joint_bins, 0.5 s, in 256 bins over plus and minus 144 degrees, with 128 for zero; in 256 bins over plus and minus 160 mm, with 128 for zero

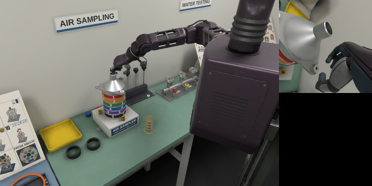R joints 77 67 -87 107 55 -45 11, 542 -273 1017, 24 -25 -94, 81 58 5, 15, tips 14 20 90, 14 58 92, 6 37 62, -8 35 54, -18 34 49. Torso joints 745. Base. Camera 47 478 1487, 39 -75 -54, -88 -47 1

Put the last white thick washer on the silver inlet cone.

128 131 128 127 132 131 123 48 128 128 128 128 128 128 128 128 128 128 127 128 128 127 129 128 128 128 128
